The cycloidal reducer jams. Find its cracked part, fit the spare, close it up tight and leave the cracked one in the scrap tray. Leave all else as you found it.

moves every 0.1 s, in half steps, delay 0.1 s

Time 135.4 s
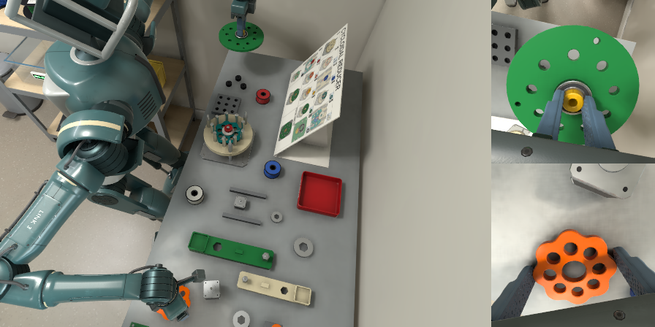C559 R460722272500600499560500420096e386657274 L504674488501600499526501597023e439628526

hold
R500500500500500500510
R500500500500500500506
hold
hold
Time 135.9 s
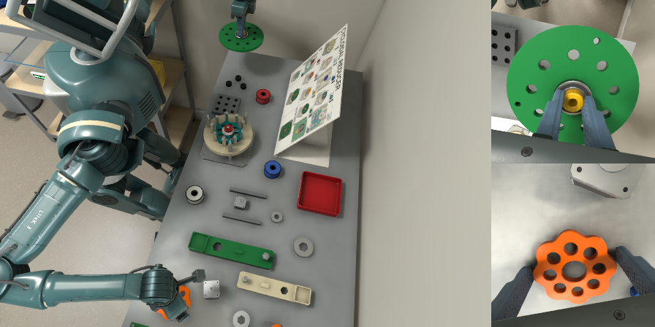C559 R460722272500600500560500420102e386657274 L504674488501600499525501597023e439628526

R500500500500500500504
hold
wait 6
R498500498
hold
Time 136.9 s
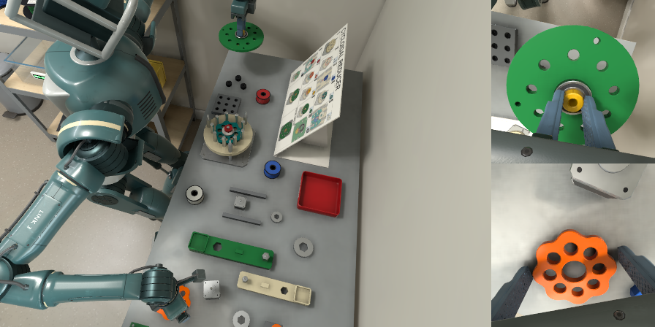C559 R460722272500600500560500420106e386657274 L504674488501600499525501597023e439628526

hold
hold
R500466500
R500432502500500500460
R502418509500500500460e500502500
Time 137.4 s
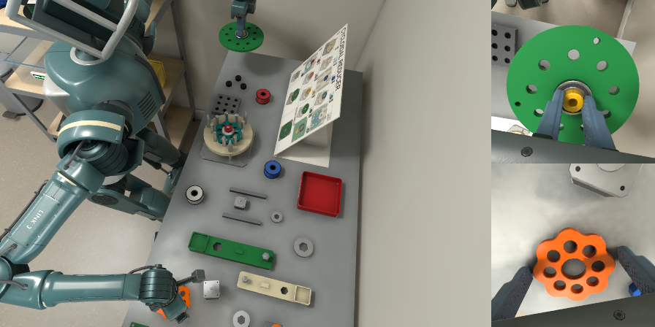C559 R460719271500600500560500420106e385656274 L504674488501600499525501597023e439628526

R509418518500500500460
R520436543500500500460
R531458568502500500460
R538474583502500502464e559494471
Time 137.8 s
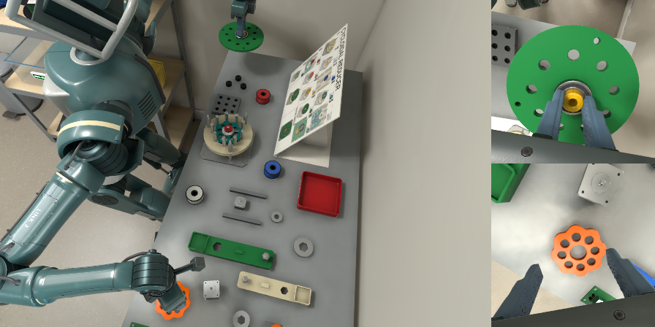C559 R462702276501600499560499420074e388656273 L504674488501600499526501597023e439628526

R543482592e576492468
R544486595500500500500e588486471
R544486595e597482475
R545486593
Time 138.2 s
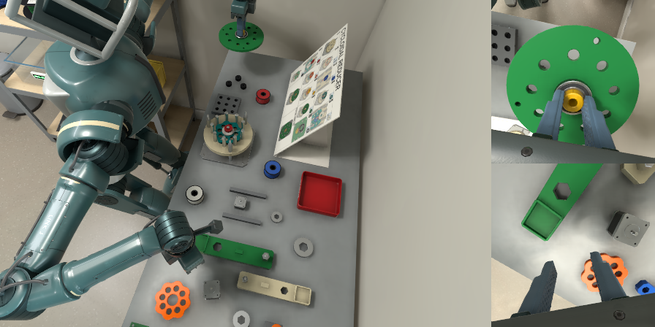C559 R472697296500600499560500420038e404653266 L504674488501600499525500597023e439628526

R544484595
R540484596
R536486595
R525486597
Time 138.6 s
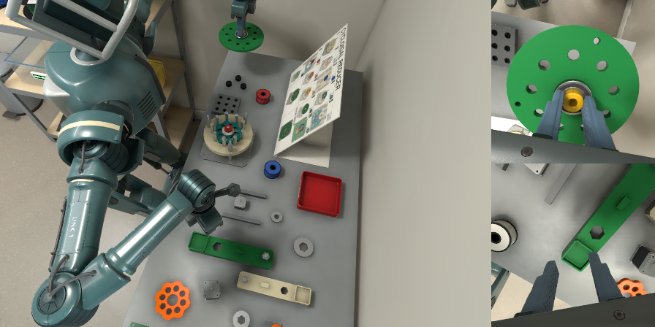C559 R481694317500600499560500420038e430648264 L504674488501600499526500597023e439628526

R514486601e614470533
R506484603e611464545
R502484602
R502486602
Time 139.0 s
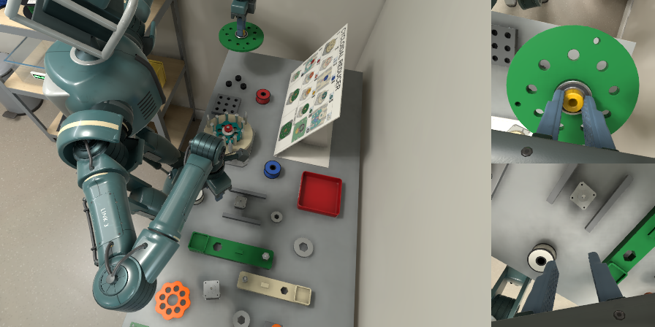C559 R485691340500600499560500420038e456641271 L504674488501600499526500597023e439628526

R501486604
R503488605
R506490603e581472594
R514492603e570474598
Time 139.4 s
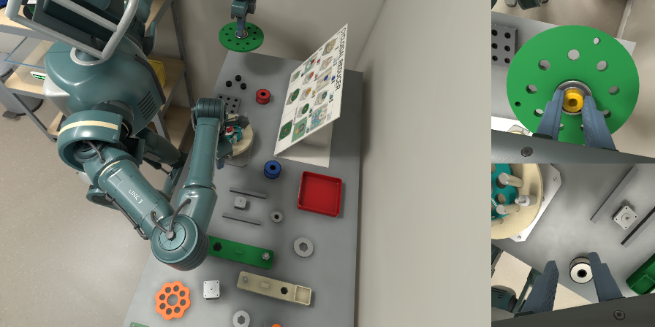C559 R486687363500600499560500420038e479635289 L504674488501600499526500597023e439628526

R522496602e559480600
R525500601
R525504599
R522522582
